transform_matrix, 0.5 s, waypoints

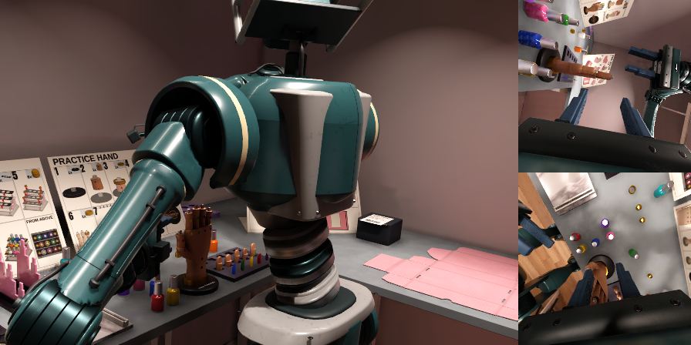R 399 -44 239, 2 6 -100, 99 -17 1, 38. L 291 43 183, 38 -93 0, 0 0 100, 56. Base. Camera -479 772 527, 58 -79 -18, -79 -60 7
right matrix: 0.164 0.986 0.024 0.399 0.984 -0.165 0.063 -0.044 0.066 0.013 -0.998 0.239; gripper: 0.038
left matrix: 0.926 0.000 0.378 0.291 0.378 -0.002 -0.926 0.043 0.000 1.000 -0.002 0.183; gripper: 0.056
base: 0.000 0.000 0.000

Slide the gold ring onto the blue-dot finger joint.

right matrix: 0.519 0.844 0.134 0.530 0.820 -0.536 0.200 0.071 0.241 0.006 -0.971 0.148
left matrix: 0.926 0.000 0.378 0.291 0.378 -0.001 -0.926 0.043 0.000 1.000 -0.001 0.183
